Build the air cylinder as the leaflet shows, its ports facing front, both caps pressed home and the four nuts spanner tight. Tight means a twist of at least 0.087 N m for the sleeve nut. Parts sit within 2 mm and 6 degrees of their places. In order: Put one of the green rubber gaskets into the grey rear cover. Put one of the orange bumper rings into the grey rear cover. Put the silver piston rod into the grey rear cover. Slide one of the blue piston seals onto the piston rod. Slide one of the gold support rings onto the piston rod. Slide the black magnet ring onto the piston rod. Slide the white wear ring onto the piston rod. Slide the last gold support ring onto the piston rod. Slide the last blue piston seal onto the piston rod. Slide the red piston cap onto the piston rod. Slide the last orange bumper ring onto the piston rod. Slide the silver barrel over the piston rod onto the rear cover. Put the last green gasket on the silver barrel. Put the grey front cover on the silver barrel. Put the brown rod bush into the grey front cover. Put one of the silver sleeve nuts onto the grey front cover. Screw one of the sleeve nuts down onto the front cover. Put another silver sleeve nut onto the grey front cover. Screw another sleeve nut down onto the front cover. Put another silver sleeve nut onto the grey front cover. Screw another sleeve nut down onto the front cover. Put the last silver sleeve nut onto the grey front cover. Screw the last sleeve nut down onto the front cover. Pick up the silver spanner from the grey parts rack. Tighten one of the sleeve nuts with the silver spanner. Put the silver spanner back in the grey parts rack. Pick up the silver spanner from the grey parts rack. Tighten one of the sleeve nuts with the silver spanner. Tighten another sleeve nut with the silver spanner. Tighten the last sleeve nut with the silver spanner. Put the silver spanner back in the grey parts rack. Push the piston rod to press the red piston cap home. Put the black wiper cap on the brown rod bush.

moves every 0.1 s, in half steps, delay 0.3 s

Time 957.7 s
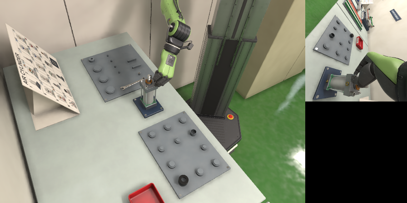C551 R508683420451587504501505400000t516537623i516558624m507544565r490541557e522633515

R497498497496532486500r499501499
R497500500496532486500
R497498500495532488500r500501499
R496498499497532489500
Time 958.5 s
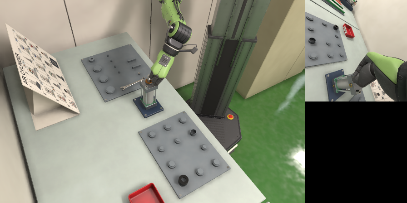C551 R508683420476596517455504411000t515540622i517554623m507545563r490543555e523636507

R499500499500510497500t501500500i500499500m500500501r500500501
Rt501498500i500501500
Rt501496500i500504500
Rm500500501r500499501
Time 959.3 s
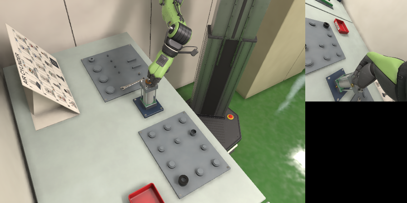C551 R508682420483597518443505418001t515535623i517558624m507545564r490543557e524637505

R501500501500490503500m499500504r500499504
R501500501502482507500i499502500
R501500501503474508500i499501500m500500502r500500502
R503500500503470511500t501499500
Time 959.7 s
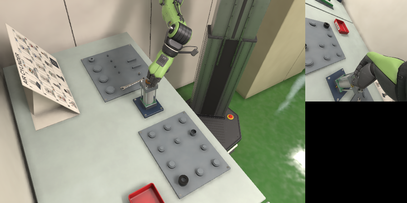C551 R508682420482597517445505416006t514531624i516562625m506544572r490540563e524637506

R504500501505468512500m500500501r500500501
R504500501505468512500t500499500r500500501
R504500501502468513500
R504502501502468513500
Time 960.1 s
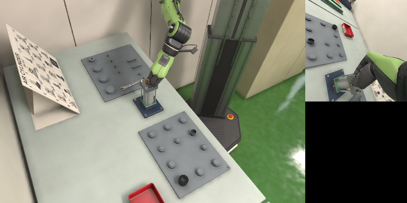C551 R508682420471595515463504407008t515531624i515563625m506543574r490540565e523636509

R504502501504468514500i500501500
R504502501504470514500
R503500500504470514500
R504502501504470514500
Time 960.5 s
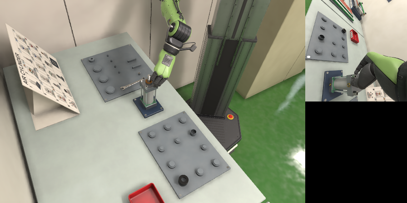C551 R508682420459591510485504401008t515530624i515563625m506543574r490540566e522634512

R503502503504470514500
R503502503502470515500
R503502503504470517500
R503502503502472515500
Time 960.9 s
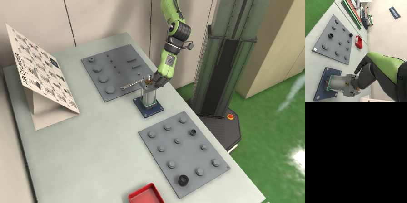C551 R508682420449586502506506400009t515530624i515564625m506543574r490540566e522633515

R504502501502478513500t500505499i500497499
R503502503502484510500t500502500i500498500
Rt500504499i500497499
R500500500t500499501i500502501
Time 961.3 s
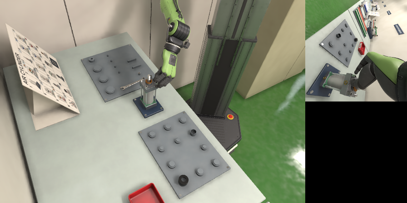C551 R508683420441580493524509403008t515530624i515564625m506543574r490540566e521632517

Rt500501500i500499500
Rt500499501i500502501
Rt500504500i500496500
hold
Ri500495500
Rt500503499i500498499
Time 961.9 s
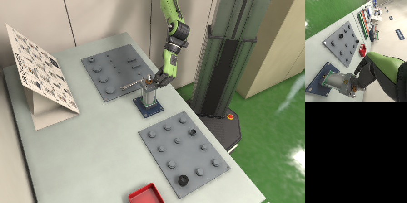C551 R508683420439579491528511405005t515533624i515562625m506543574r490540566e521631518

Rt501508498i501494498m500500498r500500498
Rt501512496i501491496m500500497r500500497
Rm500500497r500500497
R501500499500504497500t501512496i501491497m500500497r500500497
R501498499498510493500t502513496i502490497m500500497r500500497
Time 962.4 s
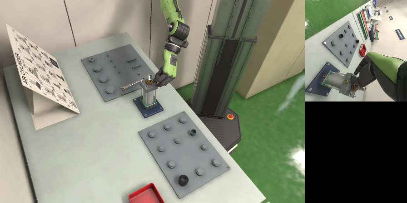C551 R508683420439579491528511405000t515536624i516558625m506544573r490540565e521631518

R501498499498518490500m500500497r500500497
R500498497499526486500m500500497r500501497
R500498497498530485500t502512496i501489496m500500497r500501497
R500498497496530483500
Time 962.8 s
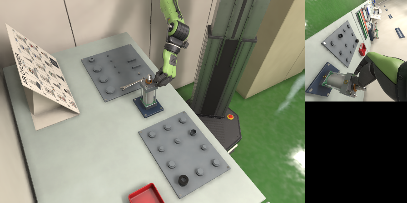C551 R508683420441580493524509403000t514537624i516558625m506544569r490540561e521632518

R500498497496530483500m500500497r500501498
R497498497498532485500
R497498497496532486500
R497498497496530486500m500501499r500501499
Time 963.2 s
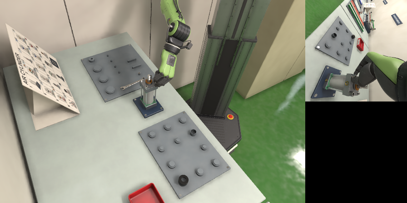C551 R508683420449586502507506400000t514537624i516558625m506544566r490541558e522633515

R499498499496530486500
R497498497496532486500i501494498
R496498499496532486500
R496498499498532487500t503508498i501496499
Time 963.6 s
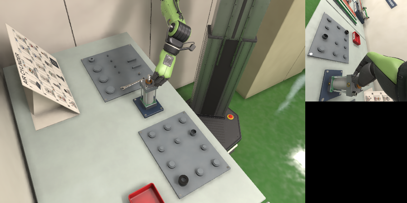C551 R508683420461591511482504402000t515540623i517554623m506544563r490543556e523635511

R496498499497532489500t502507498i500497499
R497500500497532489500t502504499i500499500
R499500499497528489500t500504499i500498500r500500501
R499500499498522493500m500500501
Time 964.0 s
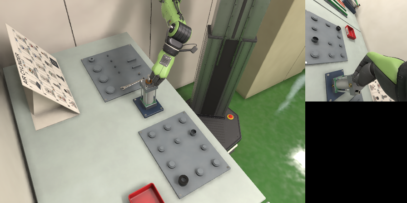C551 R508682420473595516460504408000t515540623i517554624m506545563r490543556e523636508

R497502500498514496500t500501499i500499499
Rt501498500i500501500
Rt501495500i500504500m500499501r500499501
Rt500494500i499506500m500499502r500499502
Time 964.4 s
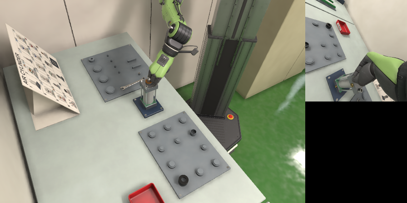C551 R508682420482597518445505416000t515540624i516555625m506545563r490543556e524637506

Rt500495500i499504500m500499503r500499503
Ri499503500m500499504r500499504
Rt500498500i499502501m499500505r500499504
Rm499500504r500499504
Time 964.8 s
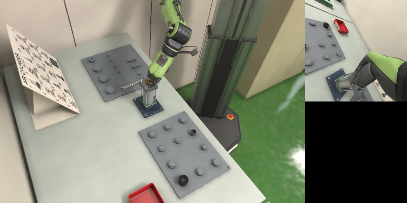C551 R508682420483597518443505418004t515533624i516560624m507544565r490542558e523637506

Rm499500503
R501502499i500501500m500500502r500500502
Rm500500502
Rr500500501
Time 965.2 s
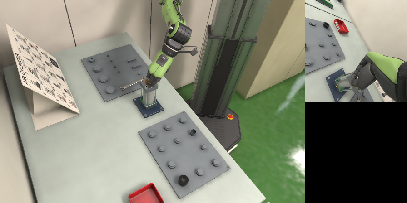C551 R508682420483597518443505418007t515531624i515562625m506543570r490541562e523637506

Rr500500501
Rm500500501
hold
Rr500500501
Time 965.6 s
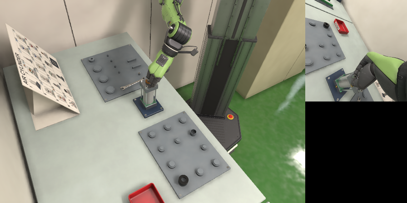C551 R508682420483597518443505418007t515531624i516563625m507543573r490541565e524637505

R500500500501494501500
R501500501502486504500
R503500500503478508500
R503500500505472510500
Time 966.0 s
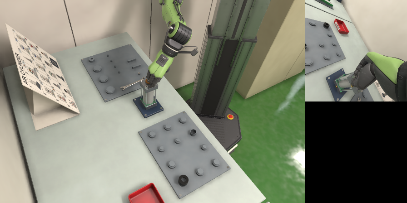C551 R508682420483597518444505418008t515531624i516563625m507543574r490541566e524637506

R504500501503468511500
R504500501502468513500
R504500501502468513500
R504502501504468514500
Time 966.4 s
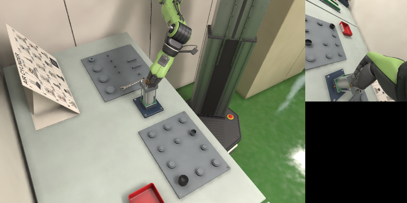C551 R508682420474595517458505409008t515531624i515563625m507543574r490541566e523636508

R504502501504468514500
R504502501504468514500
R504500501504470514500
R503500503504470514500
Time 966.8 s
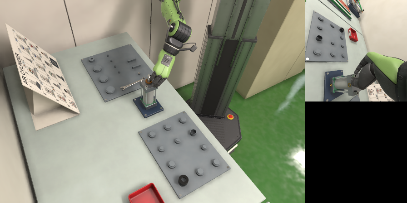C551 R508682420464592512477504403008t515531624i515563625m507543574r490541566e522635511

R503502503504470514500
R503502503502470515500
R503502503504470517500
R503502503504472517500t500501500i500499500
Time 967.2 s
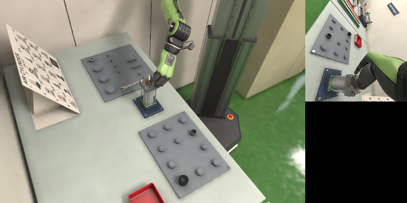C551 R508682420451587504502505400008t515531624i515563625m507543574r490541566e522633515

R504502501502476513500t500502500i500498500
R504502501502482510500t500500501i500500501
R501502501502490507500t500502500i500498500
R500502500500496503500t500500501i500499500
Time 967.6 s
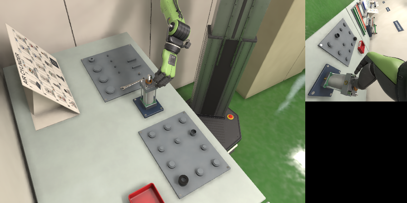C551 R508682420441581494522509403007t515531624i515563625m507543574r490541566e521632518

hold
Rt500502500i500498500
Rt500504499
Rt501508498i501493498m500500499r500500498
